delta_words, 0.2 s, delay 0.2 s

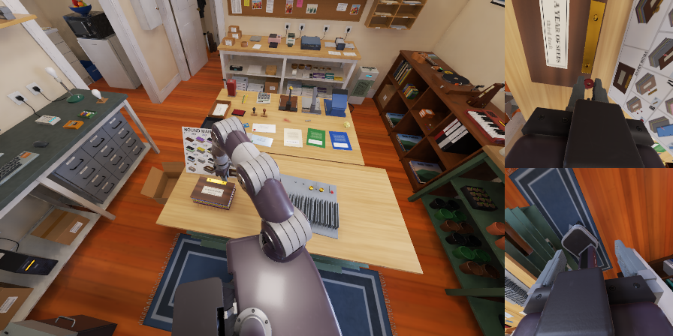R 382 614 -432, 1 100 -1, -41 0 -91, 94. L -151 796 522, 1 100 1, 24 -1 97, 19. Base. Head 80 53. Camera 921, 0 80 60, 100 0 0

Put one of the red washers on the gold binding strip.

R right 0 tipaway 0 L left 28 down 3 near 2 ccw 1 tipleft 1 close 19
